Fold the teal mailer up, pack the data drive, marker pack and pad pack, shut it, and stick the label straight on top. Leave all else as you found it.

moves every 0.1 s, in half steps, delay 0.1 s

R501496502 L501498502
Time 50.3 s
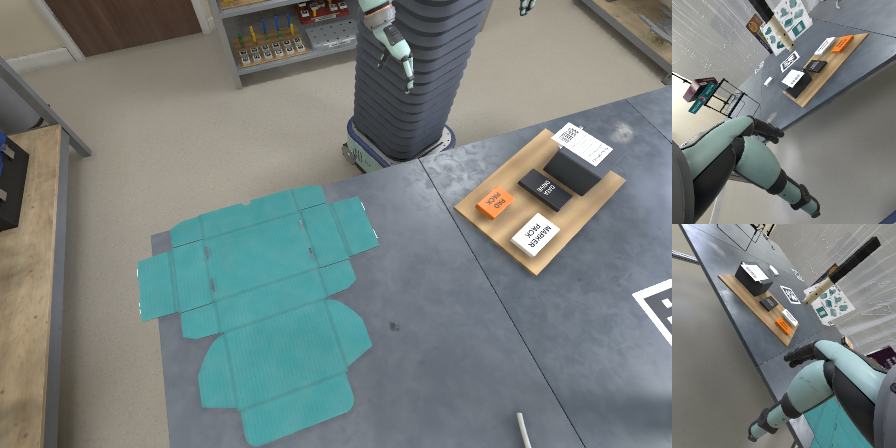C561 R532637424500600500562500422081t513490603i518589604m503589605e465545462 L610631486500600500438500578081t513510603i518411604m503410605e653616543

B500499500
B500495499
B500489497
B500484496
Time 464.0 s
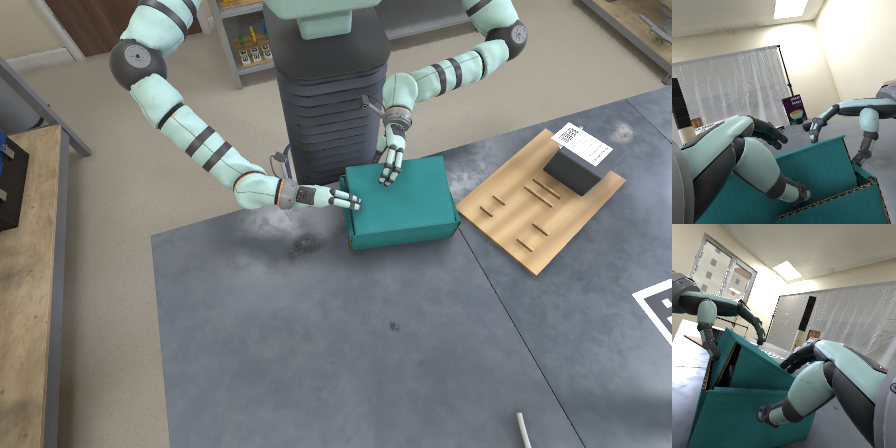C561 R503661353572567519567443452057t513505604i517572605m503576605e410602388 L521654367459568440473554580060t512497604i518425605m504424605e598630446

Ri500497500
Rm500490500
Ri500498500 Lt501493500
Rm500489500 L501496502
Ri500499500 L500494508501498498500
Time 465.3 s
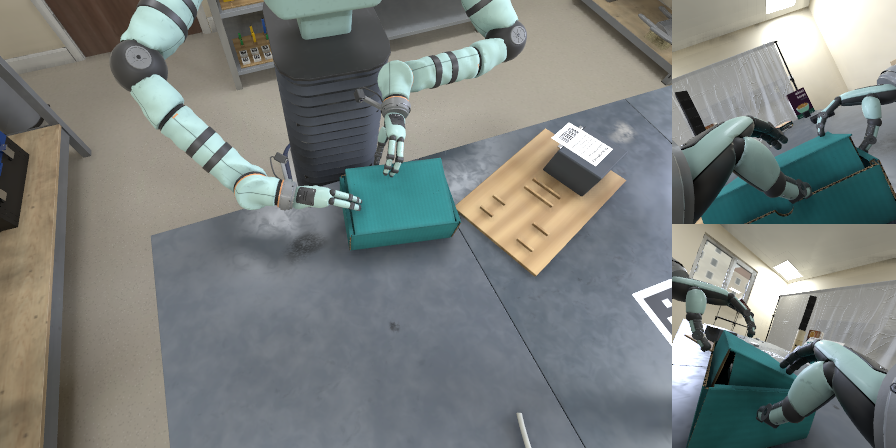C561 R503661353571567520567443453056t513505604i518573605m504573606e410602389 L524653372474575440475555580059t513496605i518425605m504424605e598631446

L507500511505496488500
L506500509504496491500
L506500507502496493500
L503498503501496496500
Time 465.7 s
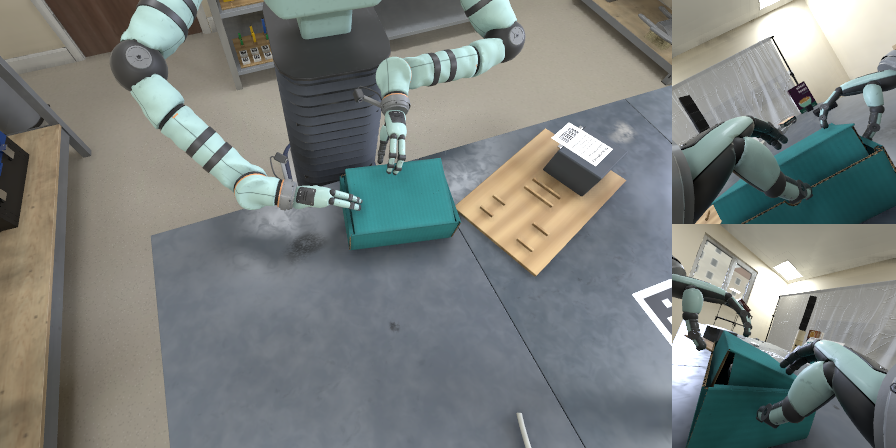C561 R503661353571567520567443453057t513505604i518574605m504574606e410602389 L526654374482579442476554581059t513497605i518425605m504424605e597631446

L501498502
hold
hold
Rm499490498 L501500504
L502502506499502498500
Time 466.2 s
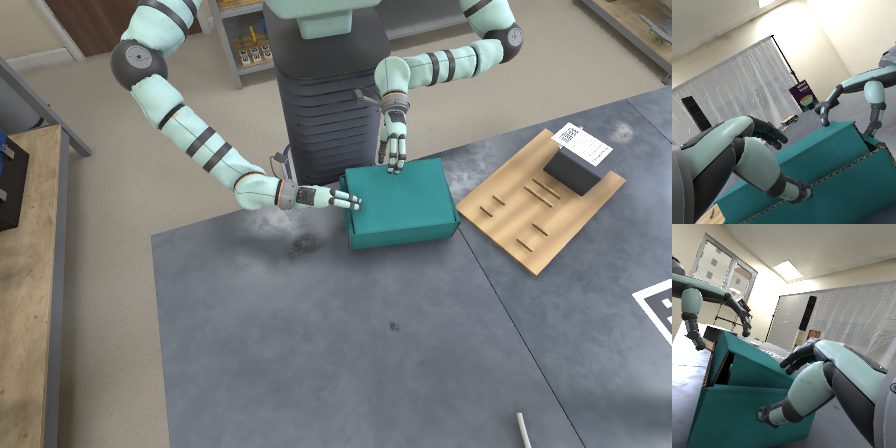C561 R503661353571567520567443453057t513505604i518574605m504573606e410602389 L526654374484580442476554580060t513497605i518425605m504424605e597632446

L500506506
L500508506
L500508506
L500508506
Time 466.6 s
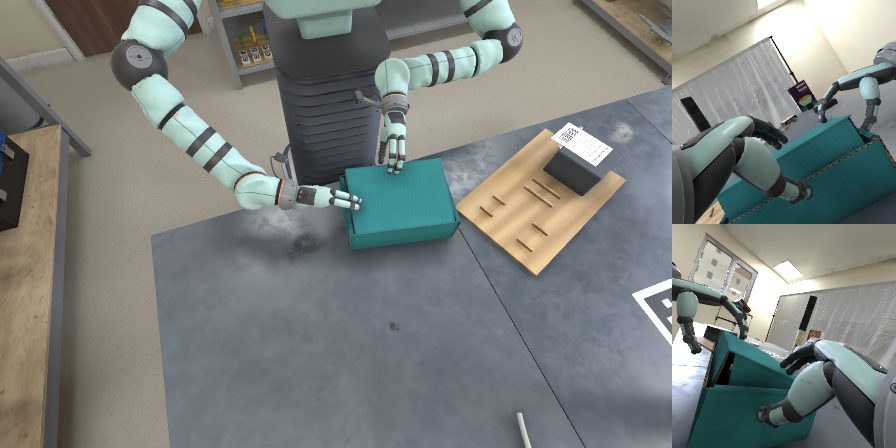C561 R503661353571567520567443453056t513505604i518574605m503573605e410602389 L526656375484580442477555581060t513497605i518425605m504424605e597632447

L499508504
L499508504
L497508505
Rm500492499 L499508504
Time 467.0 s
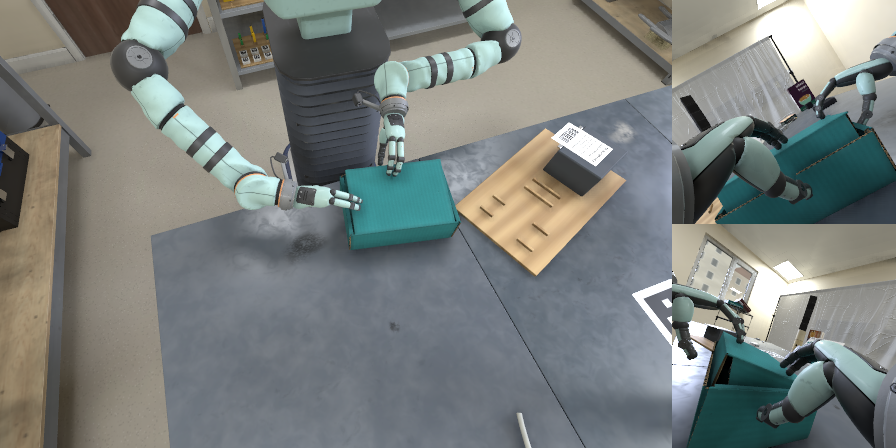C561 R503661353571567520567443453056t513505604i518574605m503572605e410602389 L526658376484580441477555581060t513497605i518425605m504424605e597634448

L499508504e501498496
Rm500495500 L499508504
L501508504m499501500
Rm500498500 L501510504
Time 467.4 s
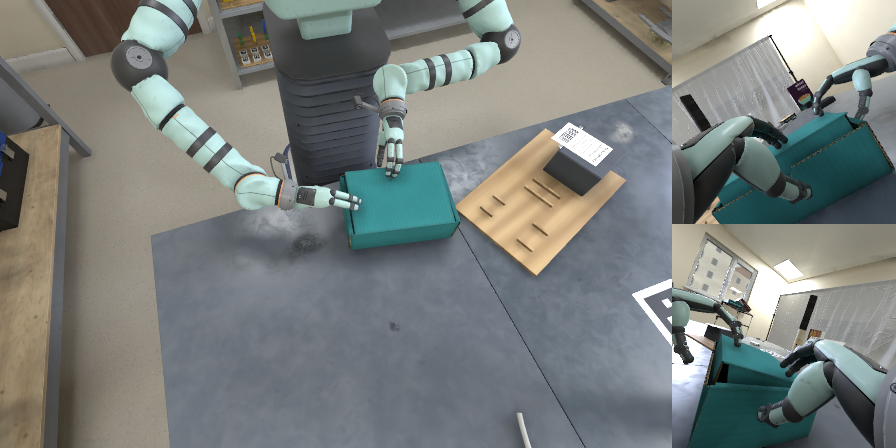C561 R503662353571567520567443453054t513505604i518574605m503569605e410602388 L526660376484580441477555580060t513497605i518425605m504423605e597634448

L499510504m499502500
R501498502m500502500 L499508502
Rm500505500 L501508502m500503500
Rm500506500 L501508502m500504500
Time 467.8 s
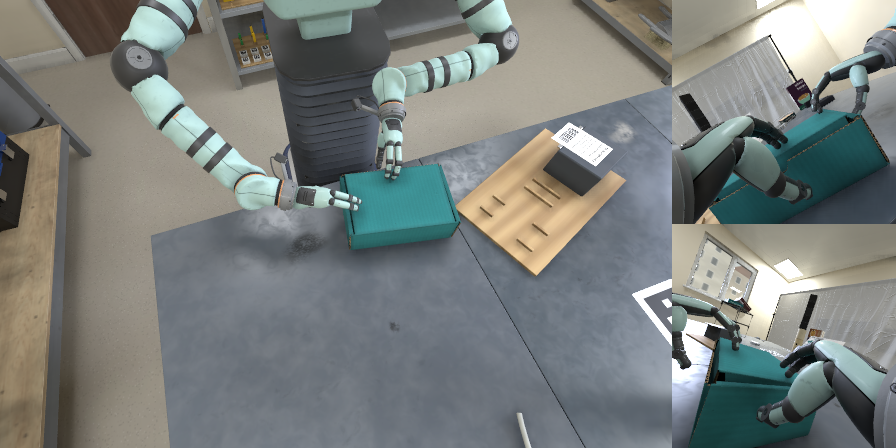C561 R503662353571568520567444452054t513505604i518574605m503568605e410602388 L526663376484579441477555580060t513497605i518425605m503423605e596635449

L501508502
L501506502
L501502502m500504500
L501502502
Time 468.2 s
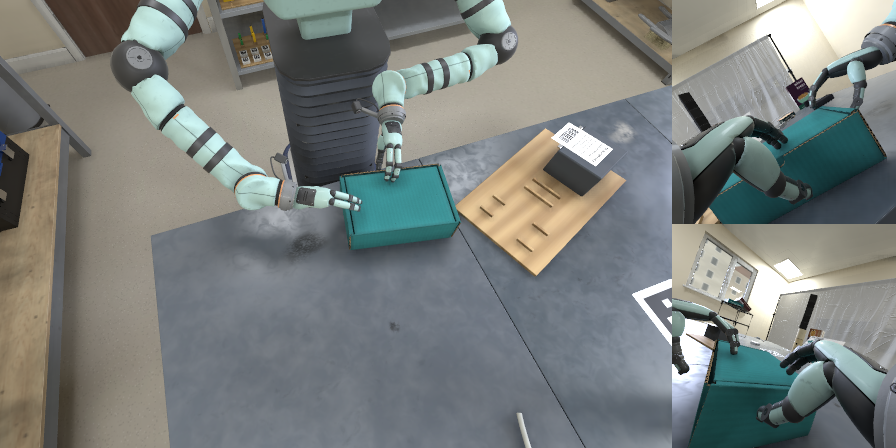C561 R503662353571568520567444452056t513505604i518574605m503573605e410602388 L526665377484580441477555581060t513497605i518425605m503423605e596635450

L501504502m500505499
L501502502
L501504502
L499504502m499505500
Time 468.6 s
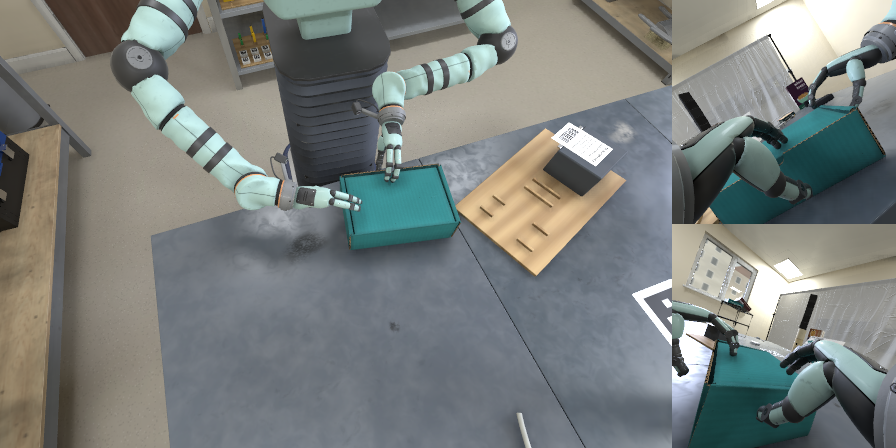C561 R503662353571568520567444452056t513505604i518574605m503573605e410602388 L526665377484579441477555580060t513497605i518425605m504423605e596636450

L499506502
hold
Lm499507501
Lm499508501
Lm499509501
hold
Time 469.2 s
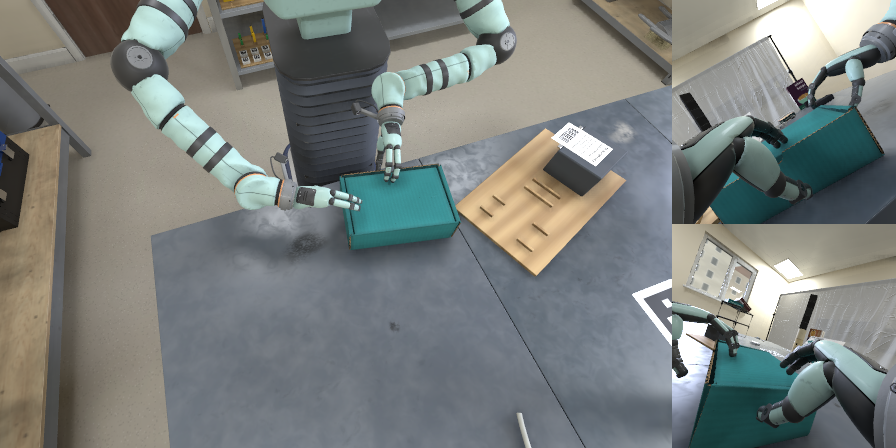C561 R503662353571568520567444452056t513505604i518574605m503573605e411602388 L526666377485579441477556580061t513497605i518425605m504421605e596636450

L502488506m499510500
L504466514e512488497
L509456518500498500500m500507500
L517460518495496495500m501497500
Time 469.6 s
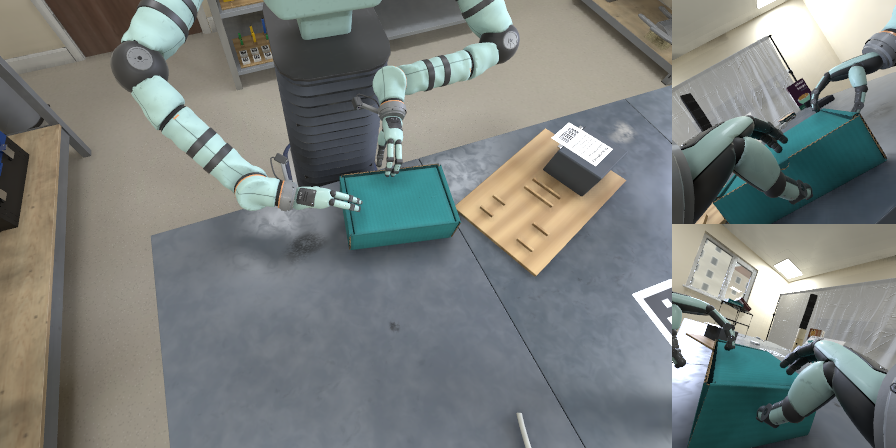C561 R503662353571568520567444452056t513505604i518574605m503573605e410602388 L527661378485579441477555580056t513497605i518425605m503431605e597635450

L524468520492492492500m501494500
L533472522490490492500
L542474524488490493500m500496500e525492524
L549474526487492491500
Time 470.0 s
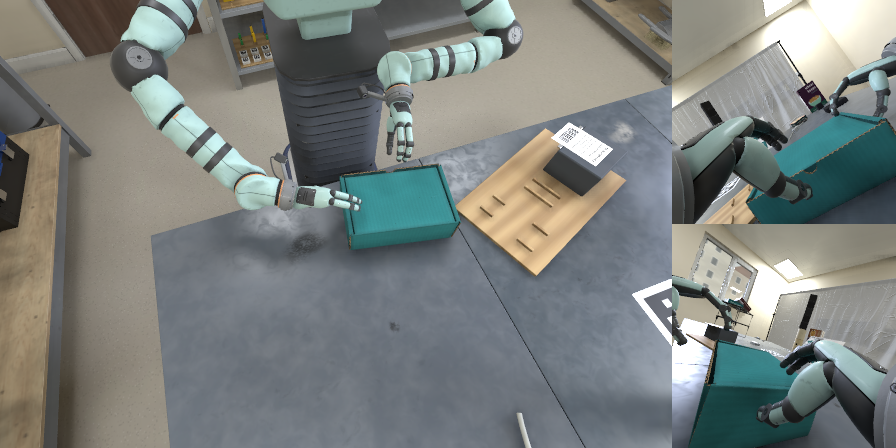C561 R503662353571568520567444452056t513505604i518574605m503573605e410602388 L532655382491577437476560576059t513497605i518425605m504426605e600635454

L555476527487490489500
L560478529485490490500
L565482532485490490500e538476540
Re507496496 L567488532485488490500
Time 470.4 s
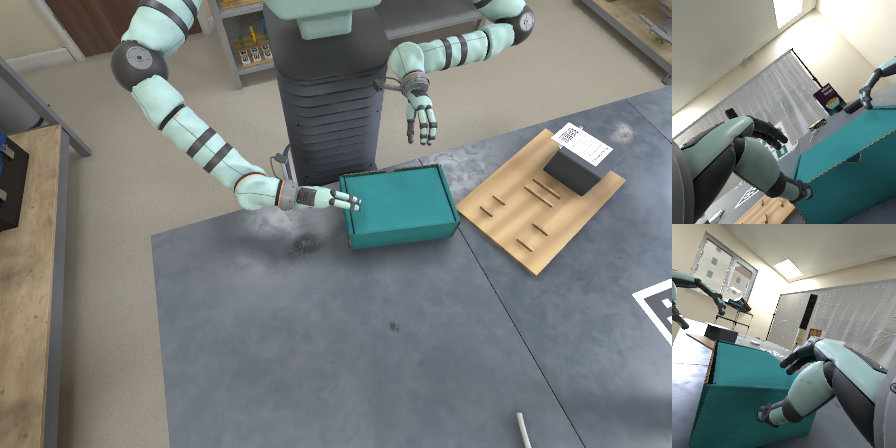C561 R503662353571568520567444452056t513505604i518574605m503573605e410602388 L546650389502569428476570567059t513497605i518425605m503424605e607632462

L566492530485488490500
L565496532485488492500
L565500534487490491500e526472543
L565502534487492491500
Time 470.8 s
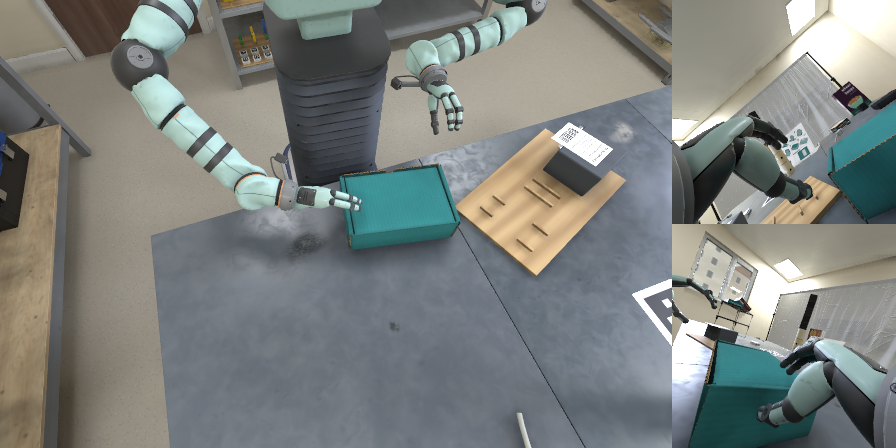C561 R503662353571568520567444452056t513505604i518574605m503573605e411602388 L561648396513560421476579556059t513497605i518425605m503424605e615626473

L565504534487492491500
L566504536489490490500e519468540
L568506536490490492500
L567508534490490492500
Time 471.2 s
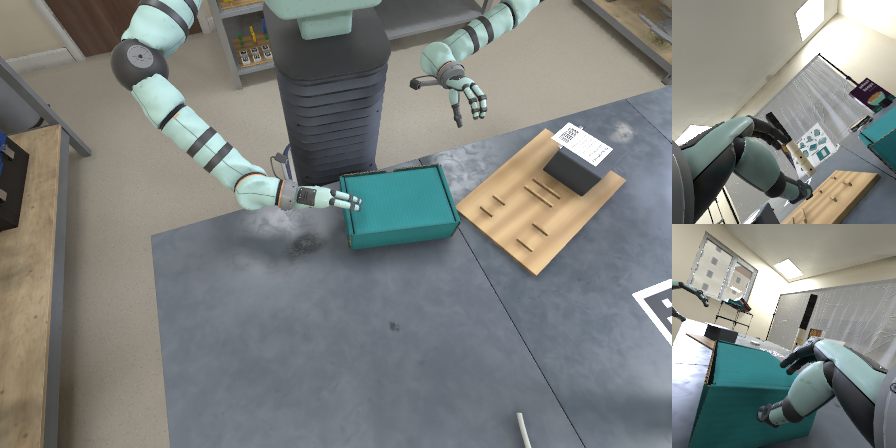C561 R503662353571568520567444452056t513505604i518574605m503573605e411602388 L576649403522552417478585548059t513497605i518425605m503424605e620618483

L565508534490490492500
L563510535490492492500e507478527
L563510533490492492500
L561510527490490492500
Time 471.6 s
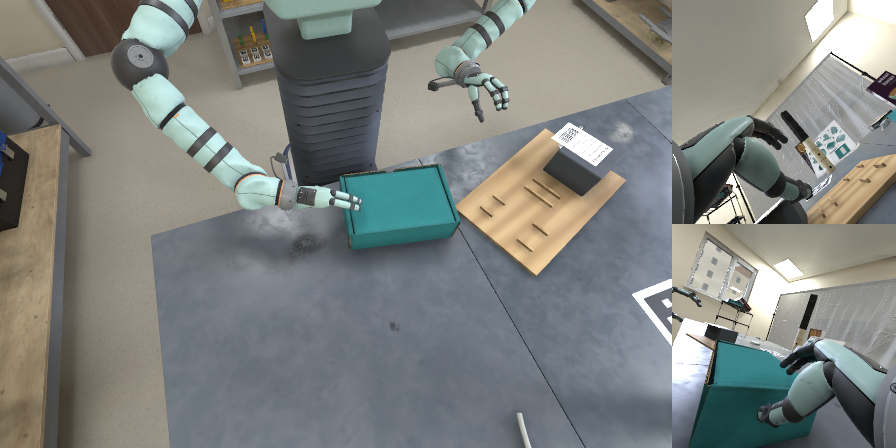C561 R503662353571568520567444452056t513505604i518574605m503573605e411602388 L591652411530544415481590540059t513497605i518425605m503424605e623611491

L558508522490490492500
L555506520490492492500
L554506515492492494500e495504526
L552508509493494496500
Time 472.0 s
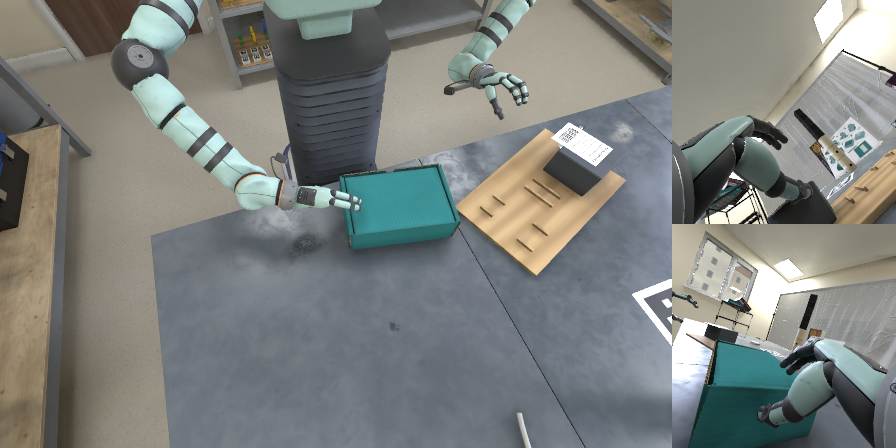C561 R503662353571568520567444452056t513505604i518574605m503573605e411602388 L605654415537535414483593531059t513497605i518425605m503424605e623609496

L551506505493494496500e492512523
L552506500495494495500e488522532
L551508497495496495500e483530536
L550510493495496495500e476538535
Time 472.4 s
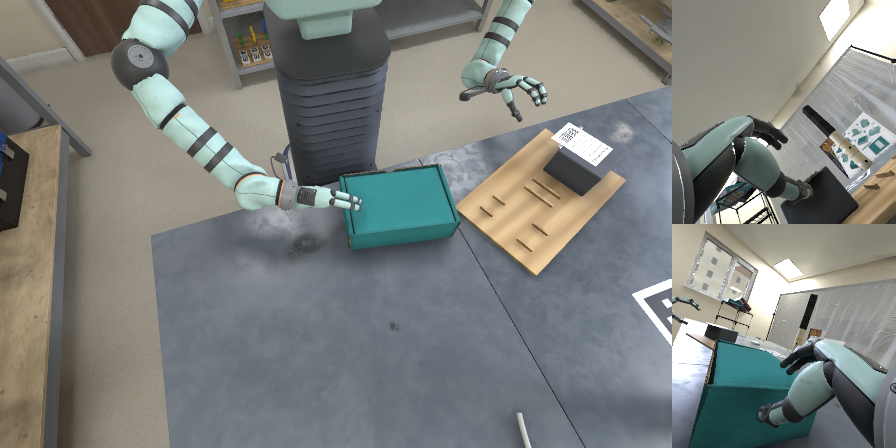C561 R503662353571568520568444452056t513505604i518574605m503573605e411602388 L617656416541530414485595526059t513497605i518425605m503424605e621612503

L551508488495496497500e470544533
L549508489495496497500e465552530
L533506493e470540520
L512502499
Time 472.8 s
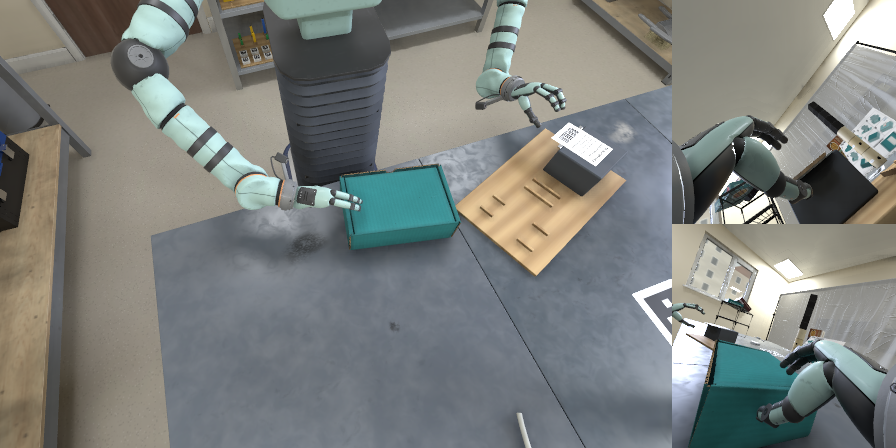C561 R503662353571568520567444452056t513505604i518574605m503573605e411602388 L628659413544526414487597522059t513497605i518425605m503424605e615621510

L500496500500498500500
hold
Li500502500m500501500
L499498498t500495500i500508500m500507500
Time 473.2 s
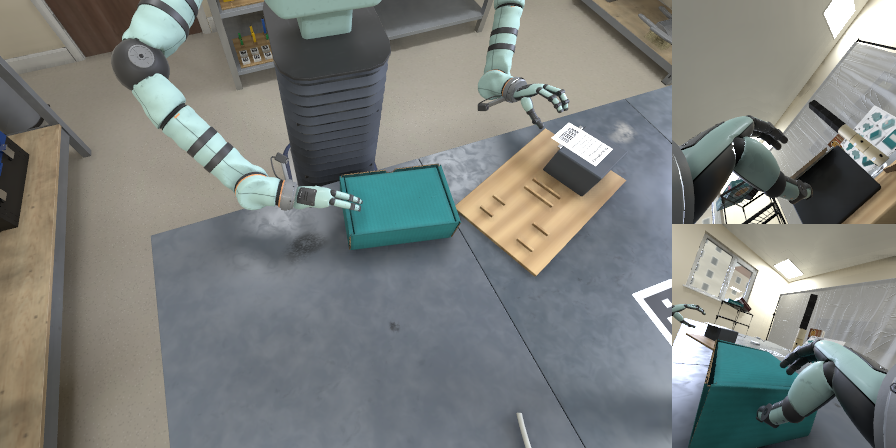C561 R503662353571568520567444452056t513505604i518574605m503573605e411601388 L629659413545526414487597522059t513497605i518425605m503424605e613623511

L502498491t500489500i500513500m500512500
L505496486i500513500m500512500
L507496486499500498500t500490500i500512500m500512500
L508498483t500490500i500505500
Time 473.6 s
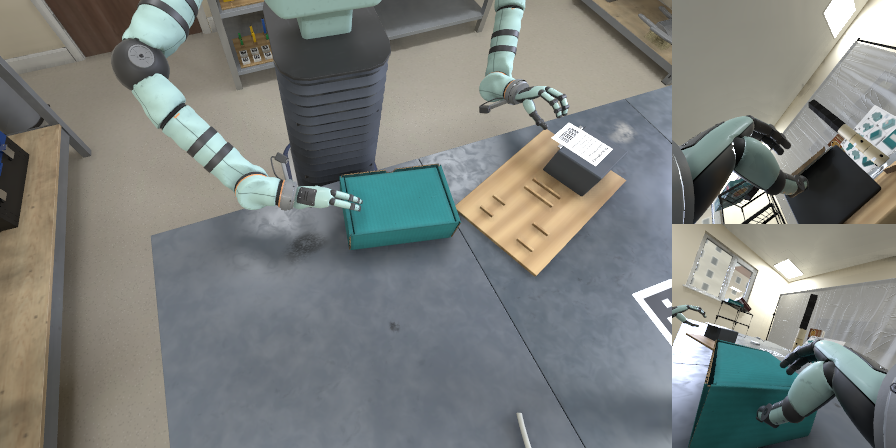C561 R503662353571568520567444452056t513505604i518574605m503573605e411601388 L630659411545526414487597522041t513489605i518436605m503434605e613624510

L507498481t500491500i500505500m500505500
L506496484t500496500m500504500
L506496484t500499499i500501500m500501500
L508496483t500493498i500505499m500504499
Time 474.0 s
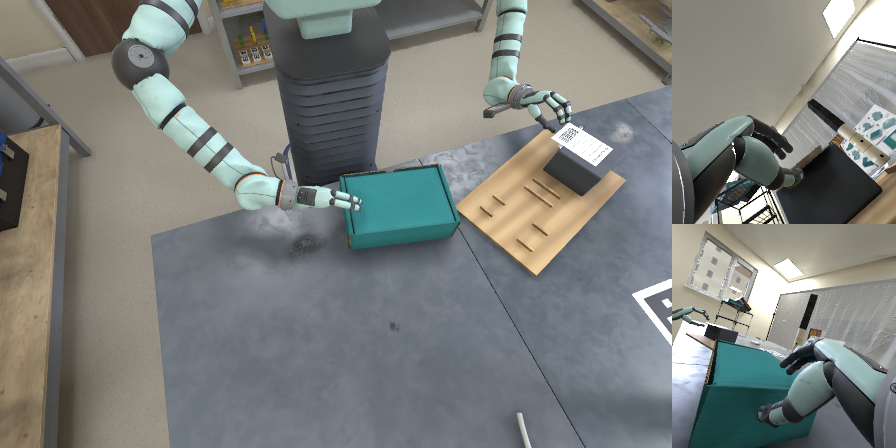C561 R503662353571568520567444452056t513505604i518574605m503573605e411601388 L632659406545525414488597522023t513479605i518444605m503443605e613625507

L506498484499500498500t500498500i500501500m500501500
L505498486t500493499i500504499m500502499
L505496488t500502501i500498501m500499501
L504496491t500502500m500499500
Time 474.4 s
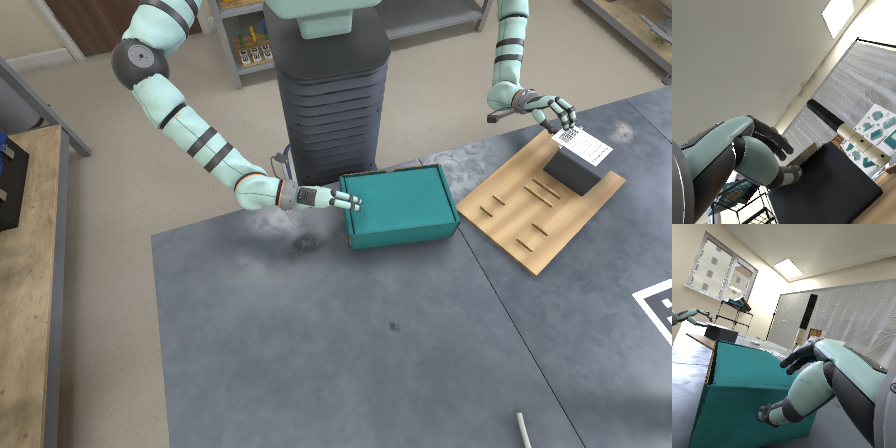C561 R503662353571568520567444452056t513505604i518574605m503573605e411601388 L634659403545524414489597522016t513474604i518447605m503445605e613627503

hold
L499496502t500501500
hold
hold
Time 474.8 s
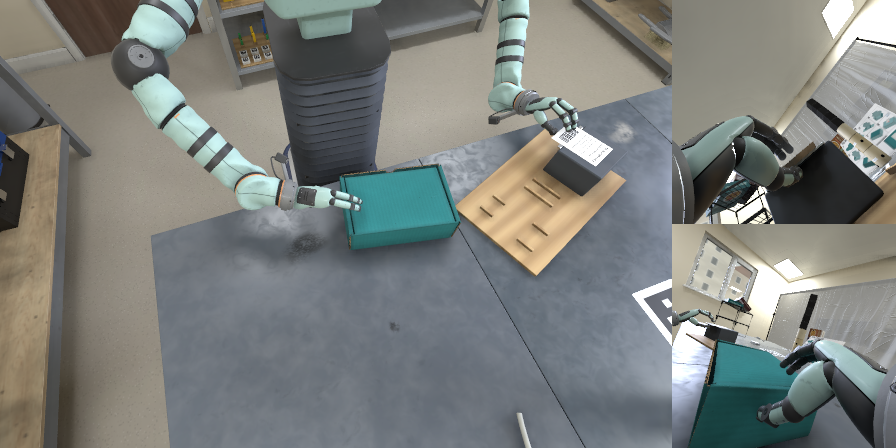C561 R503662353571568520567444452056t513505604i518574605m503573605e411601388 L635659402545525414489597522020t513477604i518445606m503444605e614627502

hold
hold
L498496501
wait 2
Lt500499500i500503499
Lt500495500i500506499m500504500
Li500506500
Lm500504500
Lt500496500i500504500m500505500
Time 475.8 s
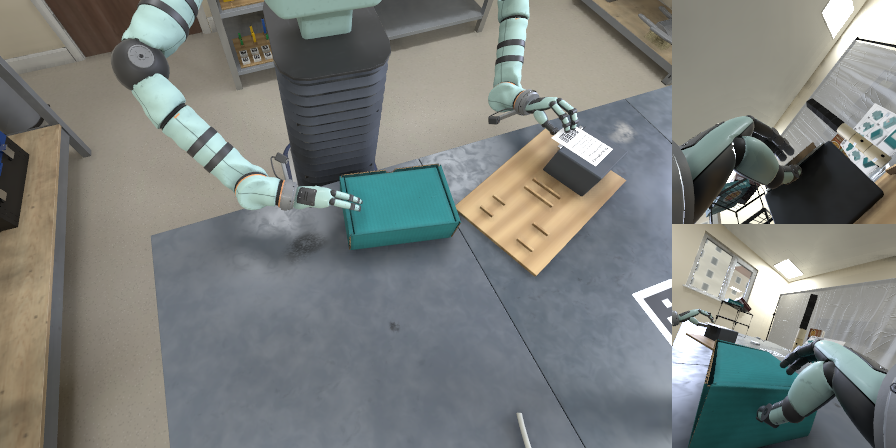C561 R503662353571568520567444452056t513505604i518574605m503573605e411601388 L634659402545525414489597522013t513474604i518449605m503447605e614627502

Lt500496500i500506500
Lm500505500
Lt500496500i500506500m500505500
Lt500496500m500505500
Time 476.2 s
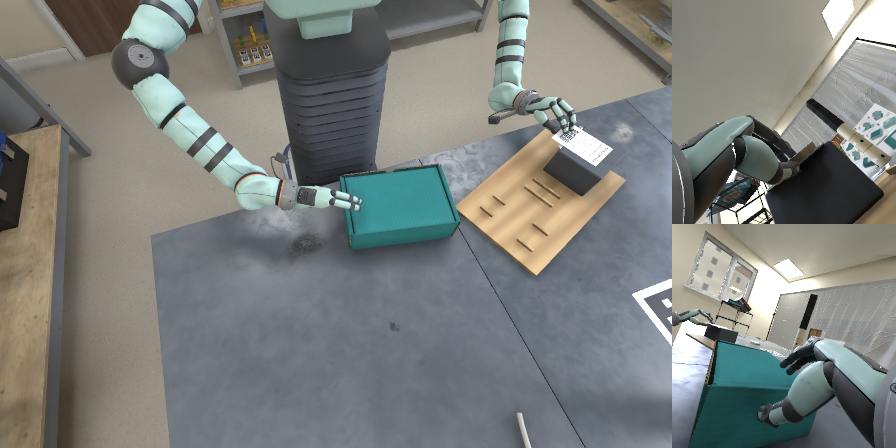C561 R503662353571568520567444452056t513505604i518574605m503573605e411601388 L634659402545525414489597522004t513469604i518455606m503452605e614627502

Lt500496500m500505500
Lt500495500i499501499
Lt500494498i499506498m500501499
Lt501487494i499511495m500503497
